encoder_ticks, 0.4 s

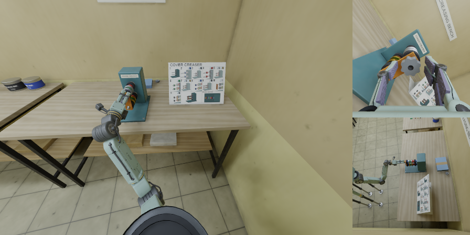R joints -15 28 -14 120 -38 -68 146, 844 154 171, 99 -14 0, -7 -51 86, 65. Torso joints 620. Base. Head -12 40. Camera 239 -17 509, 75 -15 -64, -20 -98 0
1882,2372,1890,3415,1618,1275,3704,65,620,0,0,2048,1917,2504

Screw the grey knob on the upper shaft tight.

1930,2378,1833,3415,1621,1262,3391,65,620,0,0,2048,1917,2504
